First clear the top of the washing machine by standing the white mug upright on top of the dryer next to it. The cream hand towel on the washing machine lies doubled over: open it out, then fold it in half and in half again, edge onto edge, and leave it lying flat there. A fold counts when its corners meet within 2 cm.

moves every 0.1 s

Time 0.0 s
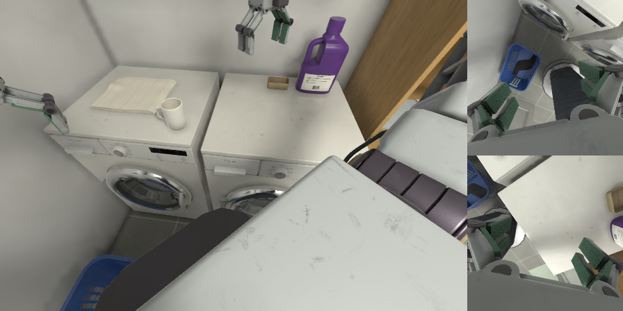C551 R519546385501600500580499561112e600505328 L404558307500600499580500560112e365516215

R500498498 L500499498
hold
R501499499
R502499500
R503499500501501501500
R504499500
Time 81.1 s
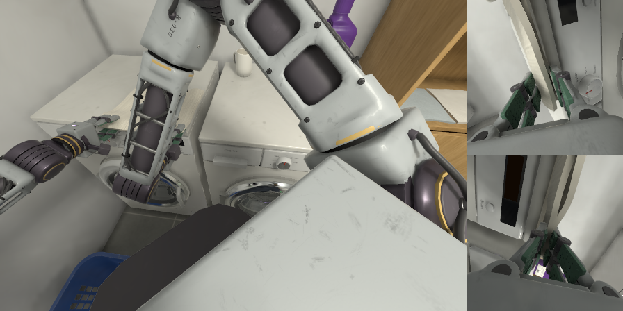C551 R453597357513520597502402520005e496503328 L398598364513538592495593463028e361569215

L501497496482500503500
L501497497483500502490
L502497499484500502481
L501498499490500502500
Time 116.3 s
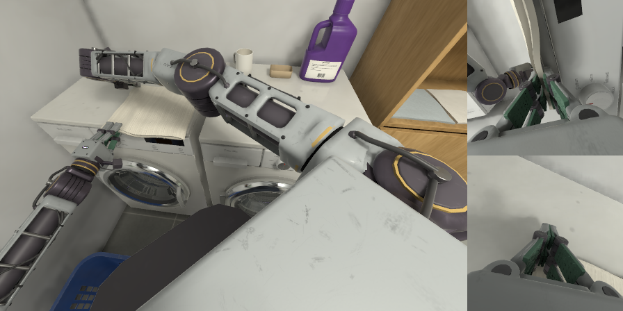C551 R398595431500562579600500500000e486547336 L398604365513496599500600504006e379607207

R504499504502500501500
R504499502502500501500
hold
hold
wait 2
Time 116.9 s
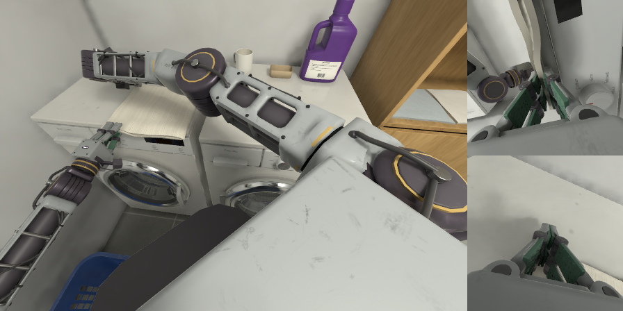C551 R399595432500560580600501500000e487547337 L398604365513496599500600504007e379607207

R503494498
R503488498
R503483496500500499500
R504480492
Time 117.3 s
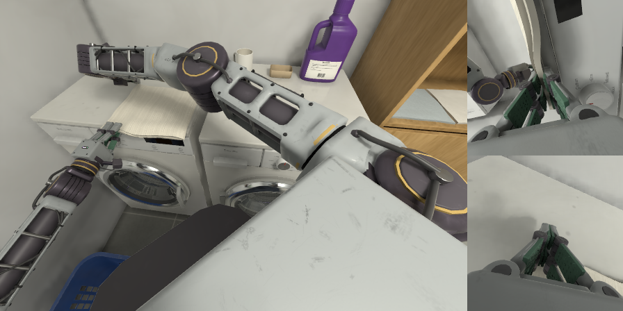C551 R399590430500560580600500500000e488545337 L398604364513496599500600504007e379607207

R505477488
R505478485499500500500
R504481486
R503485488
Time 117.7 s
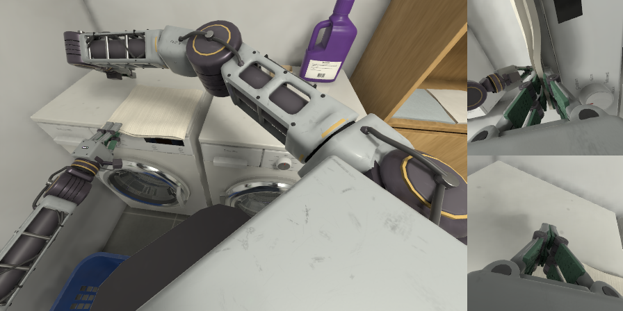C551 R400581425500561579600500500000e493537341 L398603364513496599500600504007e379607207

R502491493499501500500
hold
hold
hold
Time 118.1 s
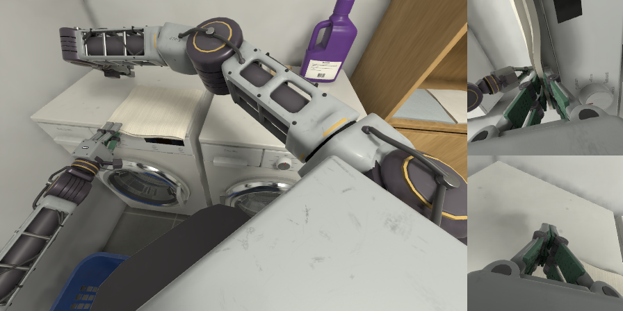C551 R400580424501561579600500499000e493536341 L398604364513496599500600504006e379607207

R505497492500498500510
R509496485500497500517e516488509
R514494480500496500500
R515493476499495500500
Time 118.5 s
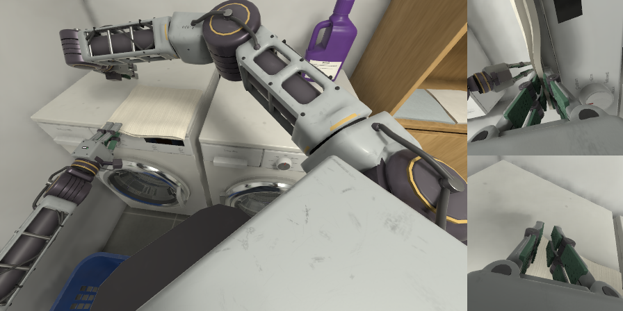C551 R403579417496561579600500505017e501531345 L398604364513496599500600504007e379607207

R516493473499495500508
R517493469499494500500
R519493466499493500500e528485509
R520491463500492500509e529484507
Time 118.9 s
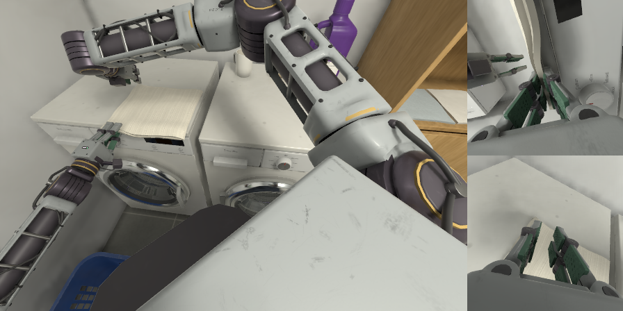C551 R410576403488561578599500515028e515523351 L398604364513496599500600504007e379607207

R522490458500492500500e530485506
R524490455499491499509e531486505
R525490454499491499500e530489504
R524491454499491500508e528492503
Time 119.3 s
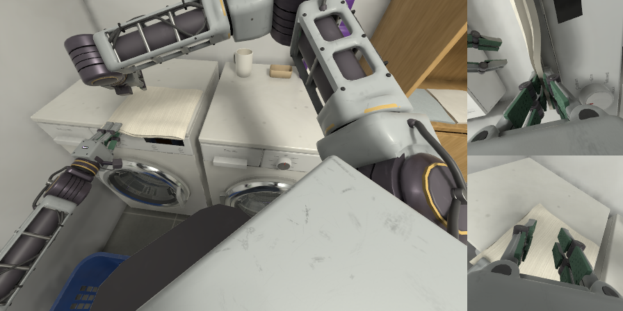C551 R420572384477561576596500529045e529517353 L398603364513496599500600504006e379607207

R524491455499491500500e527492502
R523491458499492498500e522492500
R520494462500492495500e514493499
R517498469502493491503e504493497
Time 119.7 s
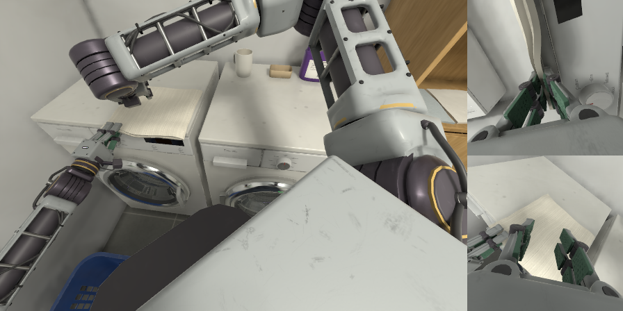C551 R429569366470562573591496541052e540513353 L398604365513496599500600504007e379607207

R514501478503495487500e495492496
R511505482504496484500e488492495
R510506484504496483500e484492494
R510506485504495483503e484494494
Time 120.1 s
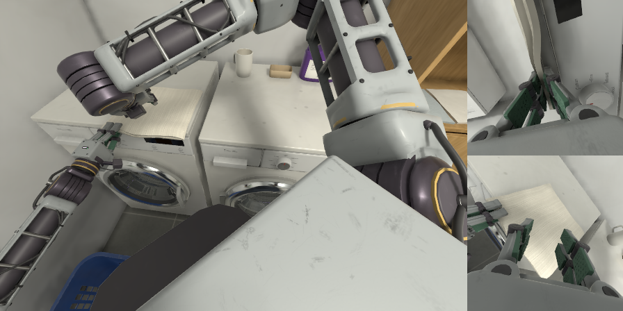C551 R434572359479563575584472547055e537509351 L398604365513496599500600504007e379607207

R510506486505495483500e484493493
R510506486505496483500e482493492
R510506485505496483500e481494492
R510505485505496484503e482494493
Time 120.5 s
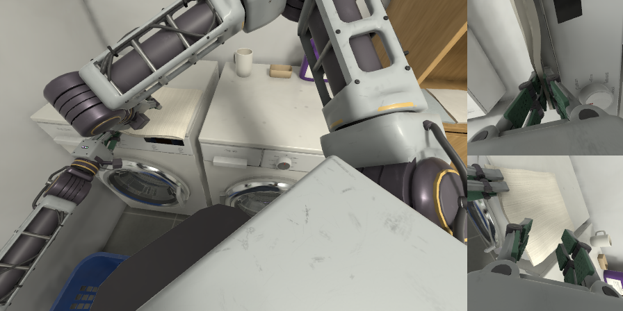C551 R438575353490562578570449549058e530506348 L398603365513496599500600504007e379607208

R510506485504496484500e482495493
R510506486504496483500e481496492
R510506486505496483500e480497491
R510505486505495484500e481497491
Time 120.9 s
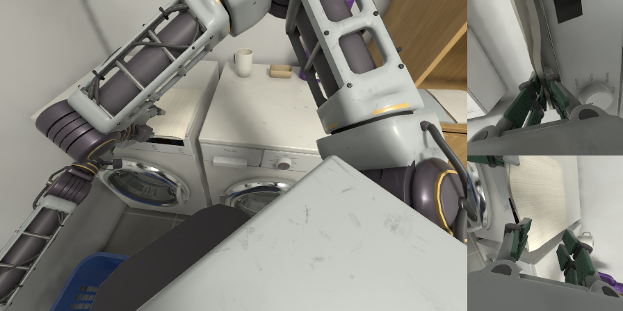C551 R441578346500557582551430549059e522503344 L398604365513496599500600504006e379607208

R510506486505495484500e481497490
R510506486505496483504
R510506485505496483500e479496487
R510505485505496484503e478489481
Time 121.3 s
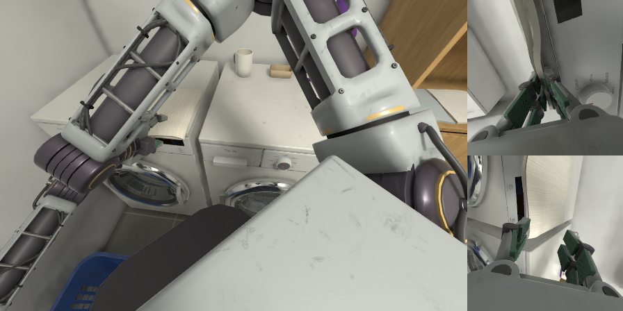C551 R445581340507550586528416546064e514501339 L398604365513496599500600504007e379607208

R510505486504496484500e478485475
R509508488505496485500e476490476
R508513492507497488500e473498478
R506519497510498491500e467501473
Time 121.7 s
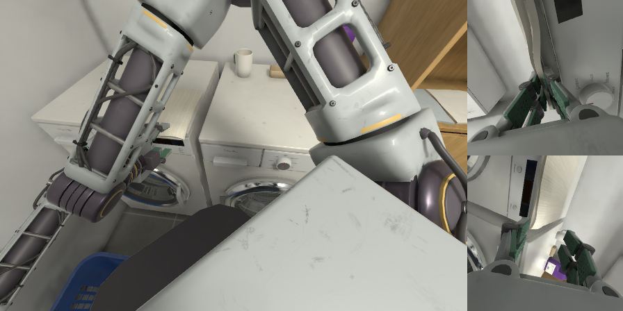C551 R449587336512539591507408539064e503497329 L398604365513496599500600504006e379607208

R504525503512500494500e463509473
R503528506513500497500e463520480
R502529506513500499500e465527486
R502524505511500499500e472528491
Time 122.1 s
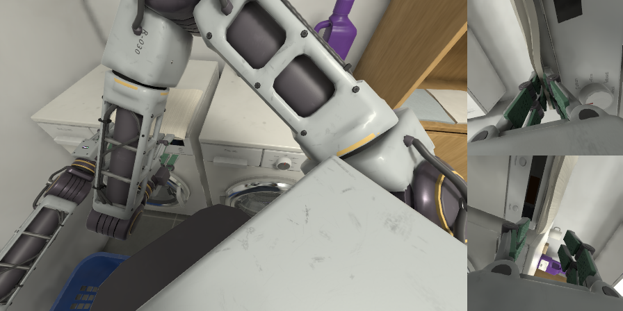C551 R449599338514520597503402520064e487504319 L398604365513496599500600504006e379607208

R502517504508500499500e483524499
R502509502504499500500e492517503
R502503501
R501500500
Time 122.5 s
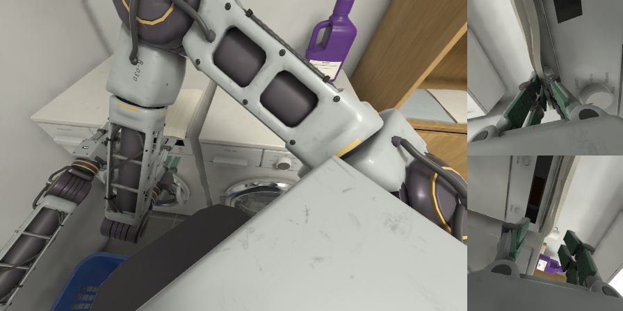C551 R450603339514514598502401514064e483511319 L398603365513496599500600504007e379607208

R501499499500500500500
hold
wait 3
R501499501
hold
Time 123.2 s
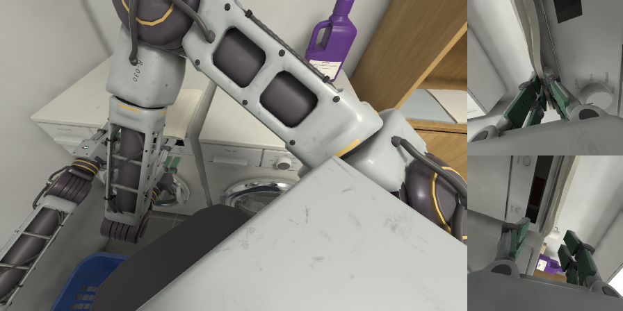C551 R449603339514514598502401514064e482511319 L398603365513496599500600504007e379607208

hold
hold
R501499508
R502499516501500500500
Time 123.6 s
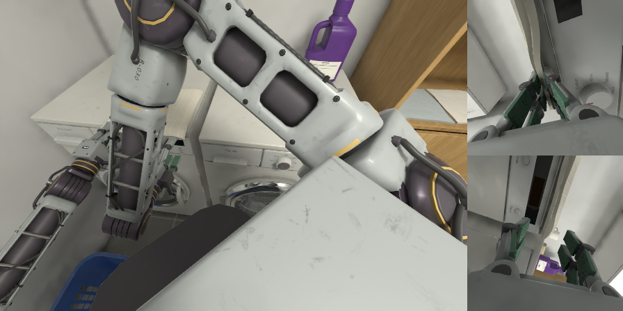C551 R449603342514514598502401514064e483511319 L398603365513496599500600504007e379607208

R503499522
R503499524501500500500
R503498522
R503498518501500500495
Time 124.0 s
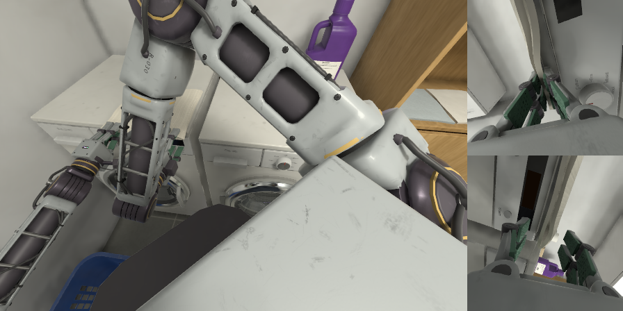C551 R450603352514512598501401512064e485510322 L398603365513496599500600504007e379607208

R504498516
R504498515500500500485
R503496510499500500500 L502497500498501501500
R502495504499500500482 L502496500496501501500
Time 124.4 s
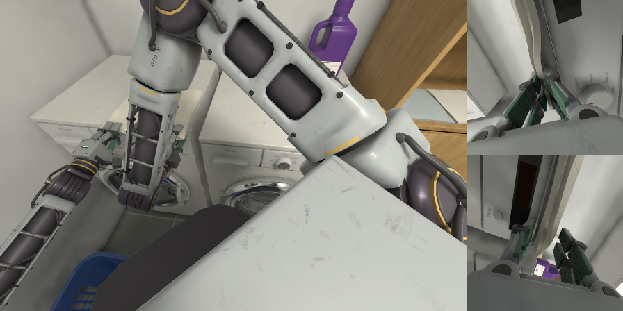C551 R451603357514513598501401513044e488509324 L398603365514498599500600502006e378605208

R501494500499500501500 L501495500495500500500
R501494499499500501483 L501496499495500500500
R501494500499500500500 L502495499495501501500
R501494500498500500485 L502495500495501501500
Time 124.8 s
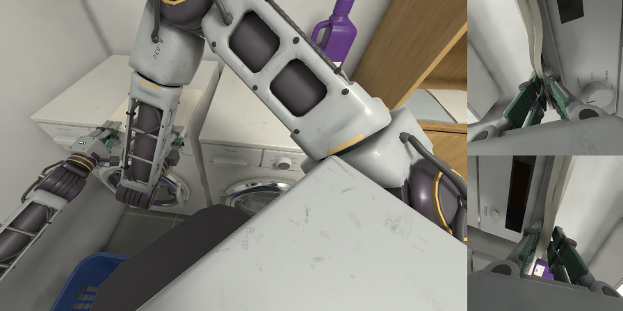C551 R451601357514514598502401514018e490507324 L398602365514505599499600495006e372597209

R501494500 L501495500495500501500
R502494500498500501488 L501496500494500501500
R502495500497500501500 L502495500494500501500
R501495500497500500500 L502495500494500501500
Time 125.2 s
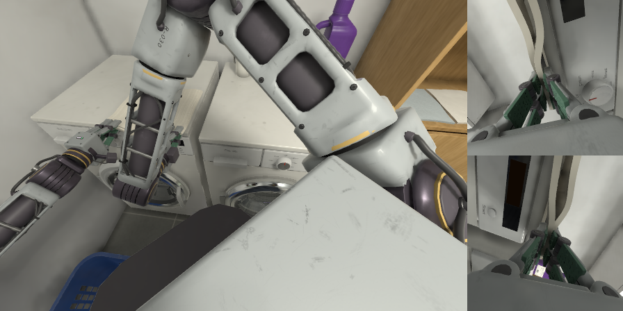C551 R451599357514518597502402518005e492504325 L398601365514513598498599487006e367588210

R501495500498500500500e503495499 L502496499495501501500
R501495500498500501500 L501495499495500501500
R501496500 L501496500496500501500
R502497500499500500500 L501496500497500501500
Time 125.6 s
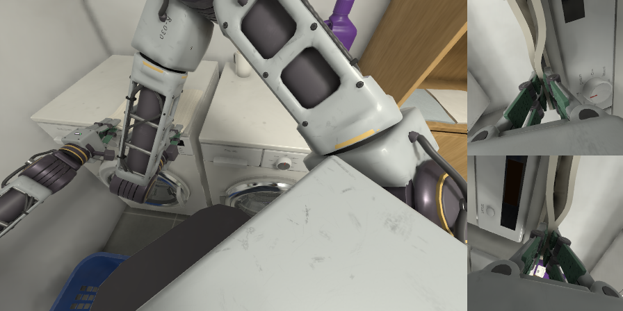C551 R451598357514521597503402520005e494502325 L398600365514519597497598481006e364580212

L501498500498500500500
hold
hold
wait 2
R501496499497500501500 L502495499497501501500
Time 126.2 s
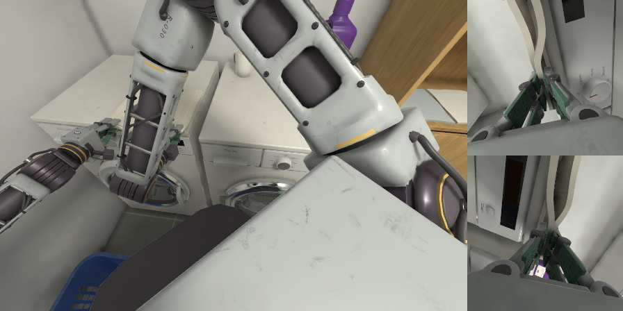C551 R451597357514521597502402521005e494502325 L398599365514520597497598480006e363578212

R500493498494500501500 L502492498494500501500
R501489497492500501500 L501487497492500501500
R502487496490500502500 L502487496490500502500e493460508
R501485496488500502500 L501484496489500502500e495460507
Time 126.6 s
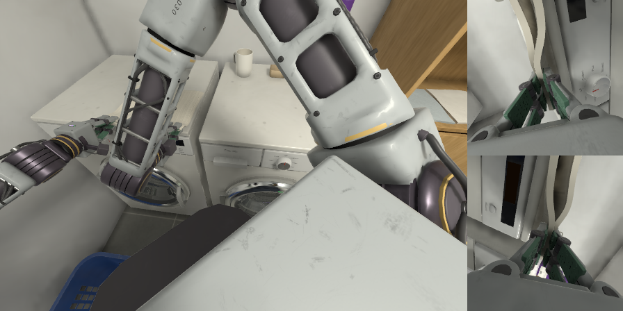C551 R451594356513532594504405531005e502497328 L398595364513531594495595469006e360564214

R501484496486501502500 L501484496488500502500e497458508
R501483496486501502500 L501482496487500502500e499456510
R500483496485500502500 L502483496485500502500
R500483497484500503500 L502482496484500502500
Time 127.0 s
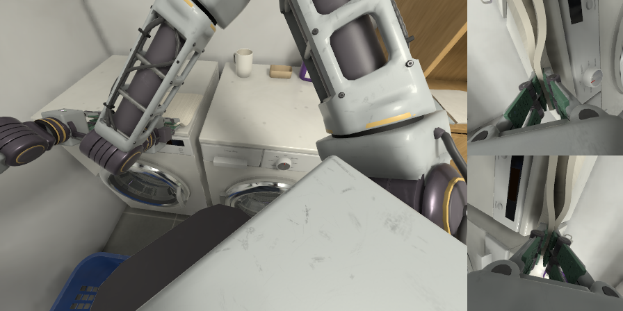C551 R451587354512551585507414550005e515492332 L397589362512549587493587452006e360546217

R501484498483500503500 L501484496484500502500
R501485500483500503500 L501485498483500502500
R501486501483500503500 L502485498482500502500
R501486502483500502500 L502486498482500502500
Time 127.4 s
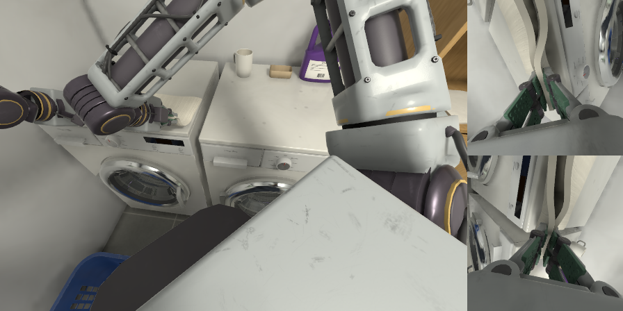C551 R450581354509571570510430570005e530492338 L397583361510569572490573432006e362534223

R501486502483500502500 L502486498483500502500
R501486501483500503500e524508510 L501485499483500502500
R501486501483500502500e521508508 L501486498483500503500
R501487501484500502500 L501487498484500503500
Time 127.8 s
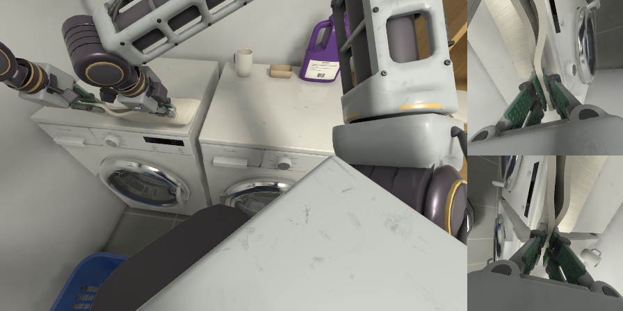C551 R451575355507587550512450586005e541494342 L397577360508585552488553416006e368527232

R501490500488500502500 L501489499488500502500
R501493500492500501500 L501492499492500501500
R500495499495501500500 L501496498495500500500
hold
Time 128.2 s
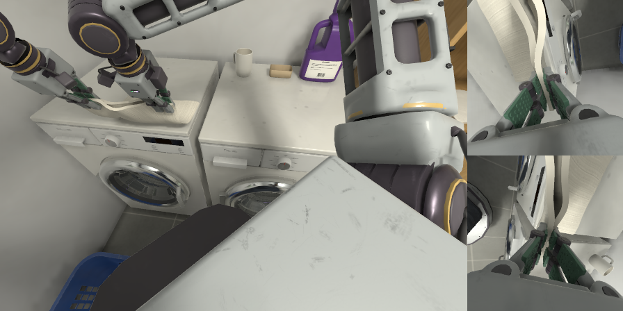C551 R451572355505593537513462592005e545497344 L397574360506591540487540409006e372524238

hold
hold
hold
R501499500
hold
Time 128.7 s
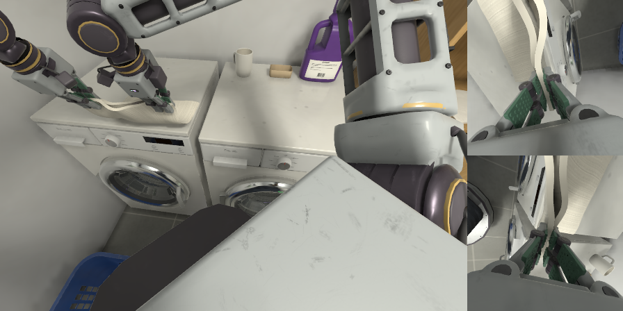C551 R451572355506593537513462592005e545497344 L397574360506592540487540409006e372524238

L499499498
hold
hold
hold
hold
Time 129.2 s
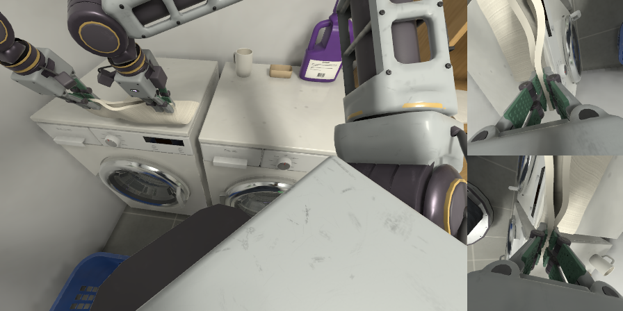C551 R451572355506593537513462592005e545497344 L397574360506592540487540409006e372524238

R502498503498500501500 L502497505497500501500
R503497508495500501500 L503496512494500501500e517495525
R505497513493500501500 L504496518491500502500
R505497516492500502500 L504495521489499502500
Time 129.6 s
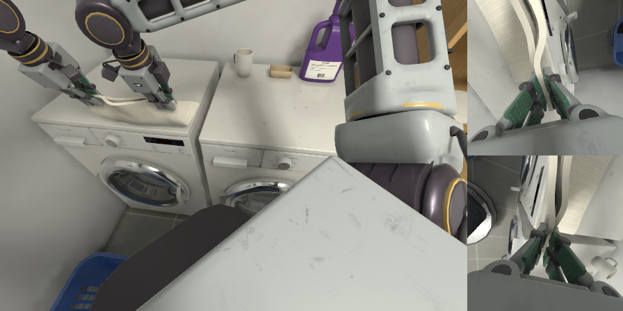C551 R452572359505595532513468594005e548499346 L397573365505595532486532406006e378523247

R505497515493500502500 L505495520490499502500
R505497512494499501500 L504495517492500502500
R504497510495499501500 L502496514493500502500
R503497509495500501500 L502496513493500502500
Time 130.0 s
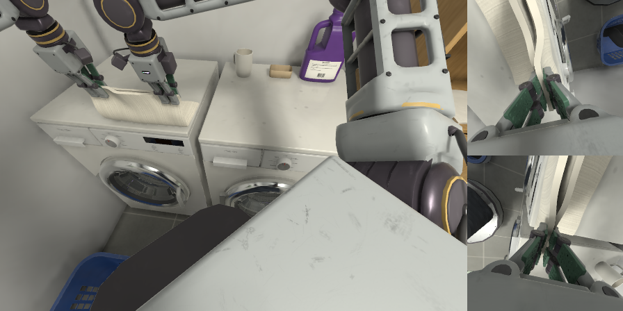C551 R454571365502597523513477596005e552503348 L399572373503598519486519403006e392524261

R503499513495500500500 L503498515496500501500
R504502517496500500500 L504500519
R503504520e499506503 L503504521502499500500
R503506523499500500500e497506503 L504507522506499500500
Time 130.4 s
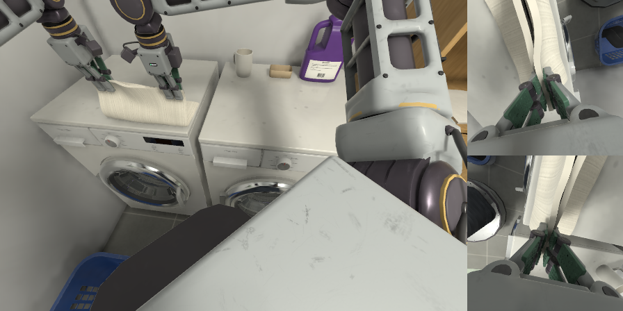C551 R455572373502598517514482598005e553506349 L400572382503599515486516402006e407528272

R503509524e497509505 L503510521509500500500
R503514522e497511506 L502515519510500500500
R503519519e497511506 L502520517510500499500
R503522517e496511506 L502523515509500499500
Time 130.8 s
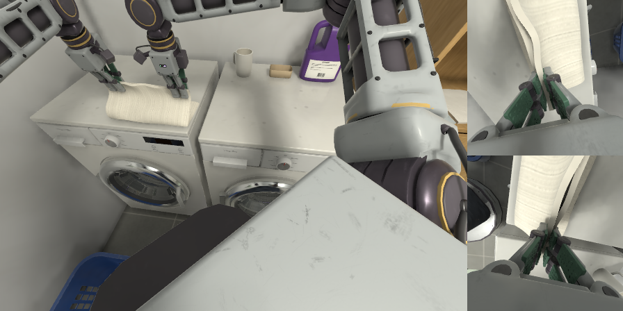C551 R456579383503599517513483598005e553510351 L402580391504596528486528405006e410533275

R502521514 L501521513508500499500
R502516510 L501517509507500499500
R501510507 L501510505505499500500
L501503501503500500500
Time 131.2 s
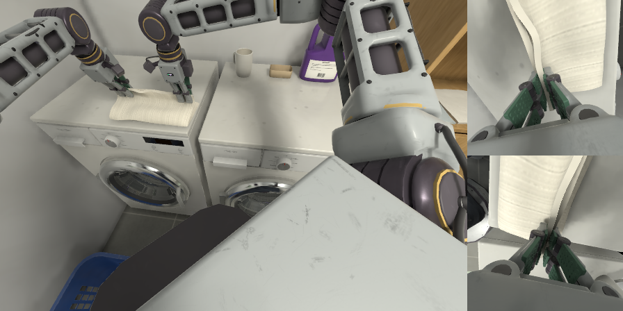C551 R457587388502599517513483598005e552513353 L402588396505593536487536408006e408538274

hold
R500498498 L500498497501500500500
hold
hold
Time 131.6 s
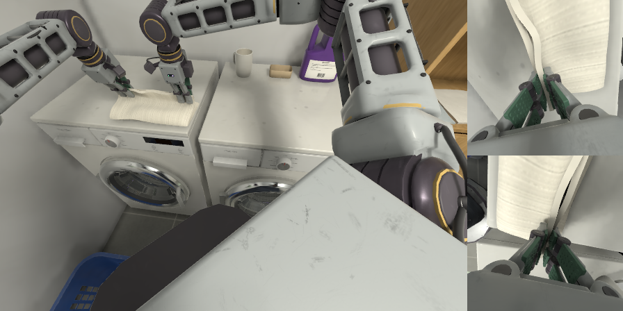C551 R457588389502599517513483598005e552513353 L402588397505593537487537408006e407538274

hold
hold
R499497497 L500498496
L500498495
hold
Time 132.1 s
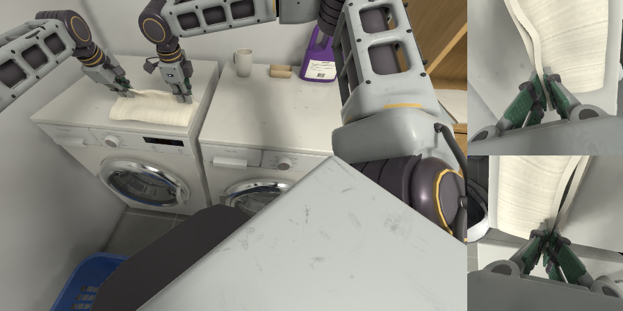C551 R457587388502599517513483598005e552513353 L402588396505593537487537408006e406538274

hold
hold
R500500499 L501499501502500500500
R500501500 L502501504503500499500
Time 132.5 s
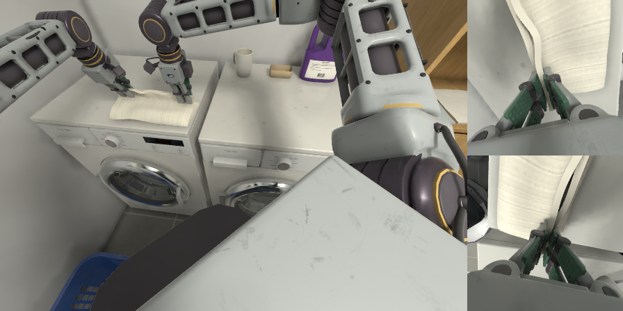C551 R457588388502599517513483598005e552513353 L402588397505592538487539409006e406538274

R500502501 L502504506504500499500
R500503502501500500500 L502505506504500499500
R500503501 L501505504504500499500
R500502500501500500500 L501504502
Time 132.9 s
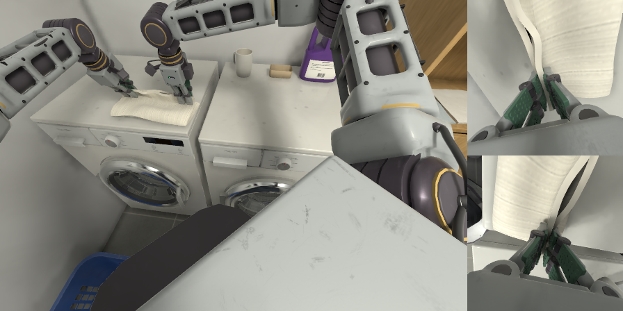C551 R457590389502598518514482597005e551514353 L403591401506590543488543411006e408540275

R500500500e498506502
L501499498501500500500
hold
hold
hold
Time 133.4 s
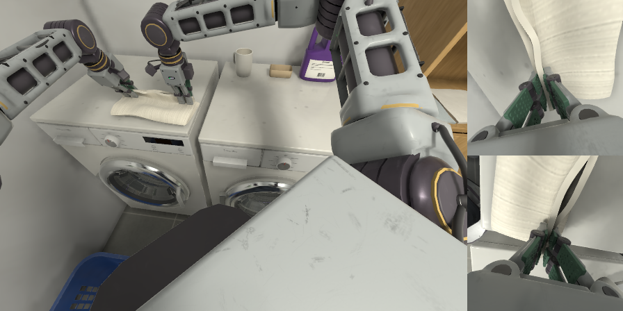C551 R457590390502598518514482597005e552515353 L403591401506590543487544411006e408541275

R500497498501500500500 L501494497501500500500
R500495499 L501490498502500500500
R500494499 L501489501503499500500
R500495499 L500491503504499499500
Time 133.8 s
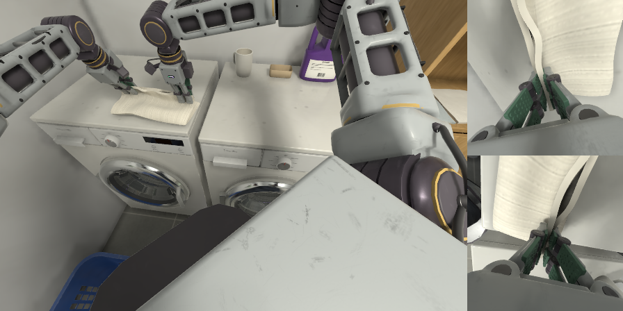C551 R457588390502598519514481597005e552514353 L403588402506589546488546412006e407540274

R501498500 L501498503504500499500
R501500501 L500504503504500500500
R500501500 L500507502
R500501499 L500506500502500500500
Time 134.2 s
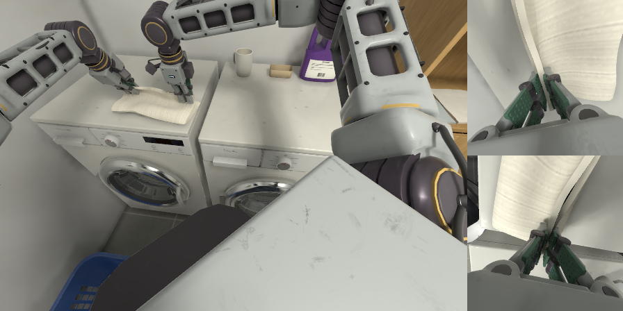C551 R457589390502598519514481597005e552515353 L404590404507587549488550414006e407541274

R500500499 L501503498
hold
hold
hold
R500498499501500500510
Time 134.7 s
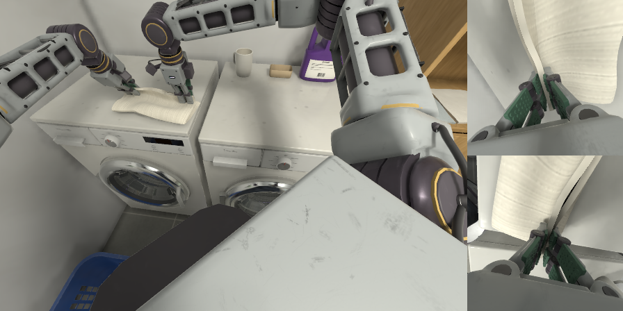C551 R457589391502598519514481597005e552515354 L404591404507586550488550414006e406542274

R500498499501500500508
R500498498500500500500
hold
hold
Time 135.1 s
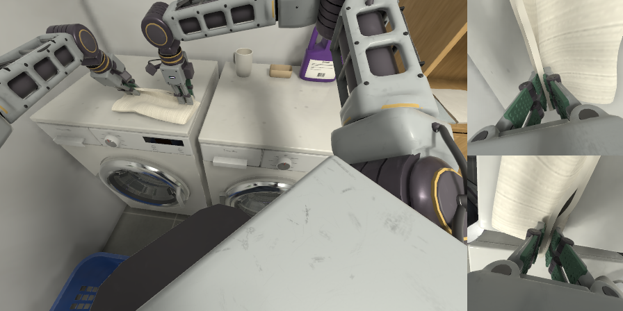C551 R457589391502598519514481597013e552515353 L404591404507586550488550414006e406542274

hold
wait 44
R500499499500500500513
R500499500501500500500
R501498503502500500524
